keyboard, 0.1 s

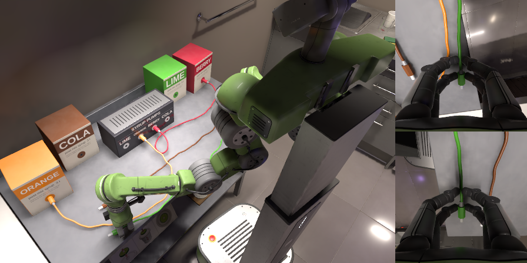R 257 982 1012, 1 100 1, -75 0 67, 2, tips 19 -9 147, 18 9 147, -18 14 146, -18 -13 146. L -220 984 447, -2 100 -1, 52 0 -85, 2, tips 18 7 148, 18 -11 147, -18 -13 146, -18 14 146. Base. Camera 1025, 3 73 68, 100 -4 0

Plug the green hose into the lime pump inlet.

R> a13 r10 w5 q2 x2 L> a4 r12 w6 e2 x2
